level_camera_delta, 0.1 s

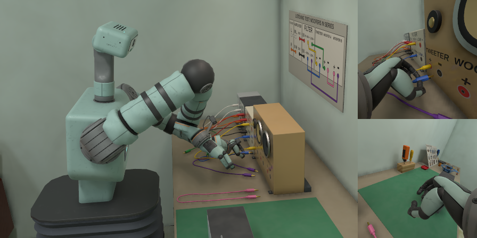R 116 590 1179, 52 85 8, 28 -9 -95, 12, tips 14 23 90, 14 56 92, 5 37 62. L 211 715 1541, 68 72 16, 0 21 -98, 2, tips 14 -26 91, 16 -45 93, 6 -37 53. Base. Camera 1562, -3 33 94, 100 9 0

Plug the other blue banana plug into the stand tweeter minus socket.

R500500500500500500501t500500500i500500500m500500500 L508503501501497501498t502487494i503514491m500500500 B500500500
